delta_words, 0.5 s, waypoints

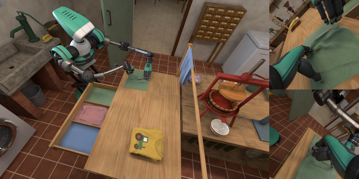R -26 868 941, 1 100 2, 22 -2 97, 0, tips 12 44 123, 21 49 125, 3 51 125, -13 51 122, -28 53 110. L 159 915 980, 0 100 -2, 22 2 98, 96, tips 15 11 123, 19 -114 121, 4 -103 125, -13 -102 121, -28 -100 105. Base. Camera 1732, 4 76 64, 100 -5 0

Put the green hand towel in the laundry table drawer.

R right 0t504513495i499492497m501496498r500500500l501500500 L right 1 down 1 away 4 tipaway 0t500497501i502512505m500501500l500499499 B500500500
